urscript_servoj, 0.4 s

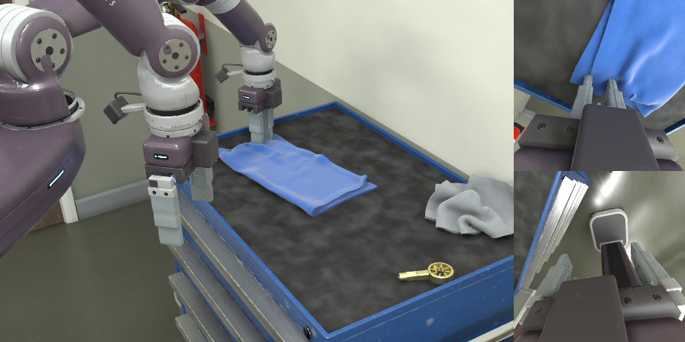R joints -41 31 -1 114 0 36 41, 344 65 225, 0 0 -100, 0 -100 0, 94. L joints 70 78 3 56 1 45 -88, 243 680 19, -1 -4 -100, -31 -95 4, 23. Torso joints 930. Camera 685 -619 708, -29 82 -49, 95 30 -6
servoj([-0.7243, 0.5445, -0.0135, 1.9886, 0.0009, 0.6225, 0.7233]) # right
rq_move(0) # right
servoj([1.2168, 1.3651, 0.0468, 0.9695, 0.0090, 0.7932, -1.5367]) # left
rq_move(191) # left
set_torso([0.930])

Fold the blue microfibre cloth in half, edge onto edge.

servoj([1.2159, 1.3494, 0.0592, 0.9924, 0.0081, 0.7736, -1.5353]) # left
rq_move(218) # left
